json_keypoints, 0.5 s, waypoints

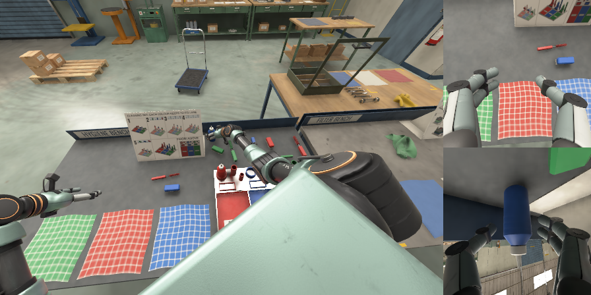R 709 -387 75, 76 10 -64, -13 99 0, 69, tips 0 -44 145, 12 43 147, -12 43 147. L 576 254 249, 43 -30 -85, -58 -82 0, 61, tips 0 40 145, 12 -38 146, -12 -39 146. Base. Head -35 52. Camera 117 -43 793, 50 -35 -79, -57 -82 0
{"right": {"points": [617.6, -399.0, 152.7, 714.5, -431.3, 75.5, 702.7, -342.6, 75.3], "thumb": [0.0, -43.9, 145.2], "index": [11.5, 42.6, 146.5], "middle": [-11.5, 42.6, 146.7]}, "left": {"points": [523.6, 290.5, 351.1, 552.0, 220.7, 249.2, 599.1, 287.2, 249.4], "thumb": [0.0, 39.9, 145.0], "index": [11.5, -38.4, 146.3], "middle": [-11.5, -38.8, 146.2]}, "base": [0.0, 0.0, 0.000], "head": [-0.611, 0.906]}

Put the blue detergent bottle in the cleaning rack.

{"right": {"points": [617.8, -399.3, 152.3, 714.2, -426.0, 75.1, 703.2, -347.6, 74.9], "thumb": [0.0, -38.9, 145.2], "index": [11.5, 37.6, 146.5], "middle": [-11.5, 37.6, 146.7]}, "left": {"points": [523.0, 291.1, 350.4, 552.2, 220.7, 249.1, 598.8, 287.8, 248.8], "thumb": [0.0, 40.1, 145.0], "index": [11.5, -39.6, 146.3], "middle": [-11.5, -39.1, 146.3]}, "base": [-0.1, 0.1, 0.001]}
